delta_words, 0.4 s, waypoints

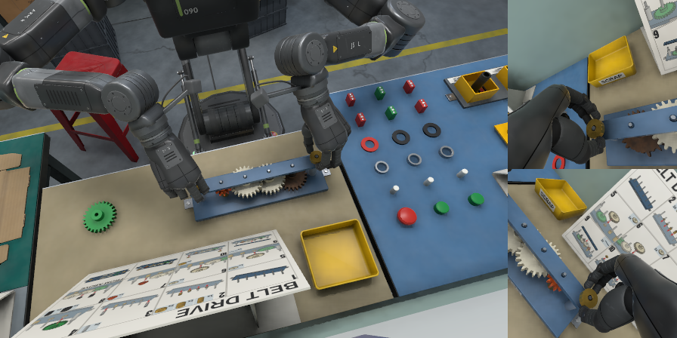R -153 577 259, 0 100 0, 55 0 -84, 25, tips 15 26 125, 24 66 125, 7 66 126, -10 40 66, -22 39 60. L 109 578 322, 0 100 0, -55 0 84, 25, tips 15 -26 124, 24 -67 125, 6 -67 125, -10 -41 66, -21 -39 59. Base. Camera 673, -4 89 45, 100 5 0

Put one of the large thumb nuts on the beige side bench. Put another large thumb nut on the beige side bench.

R up 3 close 17t501514496i499494498m500493497r500500497l501500498 L left 1 up 3 tipaway 0 close 17t501489498i499507499m500505498r500500497l500500497 B500500500
